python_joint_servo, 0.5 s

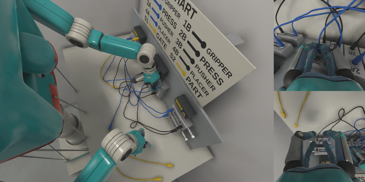R joints -10 22 -16 132 10 -91 -22, 334 -280 160, 44 1 -90, 63 71 31, 30, tips 0 -22 123, 22 0 123, 0 22 123, -22 0 123. L joints 45 -8 -30 53 27 -71 -4, 511 -62 132, 18 -34 -92, -69 63 -37, 6, tips 0 6 121, 8 0 122, 0 -13 124, -14 0 123. Torso joints 682. Base. Camera 237 -331 764, 26 40 -88, 91 -40 9
right.servo_j([-0.174, 0.390, -0.279, 2.302, 0.167, -1.582, -0.376])
right.gripper.move(0.030)
right.move_thumb(0.000, -0.022, 0.123)
right.move_index(0.022, 0.000, 0.123)
right.move_middle(0.000, 0.022, 0.123)
right.move_ring(-0.022, 0.000, 0.123)
left.servo_j([0.790, -0.139, -0.520, 0.932, 0.474, -1.243, -0.069])
left.gripper.move(0.006)
left.move_thumb(0.000, 0.006, 0.121)
left.move_index(0.008, 0.000, 0.122)
left.move_middle(0.000, -0.013, 0.124)
left.move_ring(-0.014, 0.000, 0.123)
torso.move(0.682)
base.move(0.000, 0.000, 0.000)

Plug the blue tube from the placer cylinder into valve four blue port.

right.servo_j([-0.171, 0.389, -0.280, 2.299, 0.167, -1.582, -0.376])
right.move_thumb(0.000, -0.022, 0.122)
right.move_middle(0.000, 0.022, 0.124)
left.servo_j([0.812, -0.136, -0.508, 0.909, 0.483, -1.235, -0.080])
left.gripper.move(0.000)
left.move_thumb(0.000, -0.006, 0.113)
left.move_index(-0.012, 0.000, 0.108)
left.move_middle(0.000, 0.012, 0.107)
left.move_ring(0.010, 0.000, 0.108)
